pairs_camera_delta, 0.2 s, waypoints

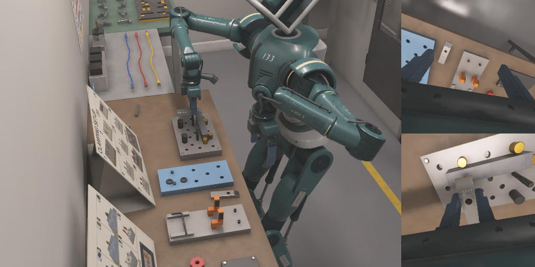R -28 -94 1861, 4 81 58, 17 57 -80, 25. L 186 49 1440, 3 81 58, 31 54 -78, 110. Base. Camera 1108, -3 -81 -58

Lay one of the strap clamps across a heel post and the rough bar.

R: position x=+1 y=+11 z=+8 rotation rx=+0.0 ry=+0.0 rz=+0.1 grip=-12 | L: position x=+0 y=+0 z=+0
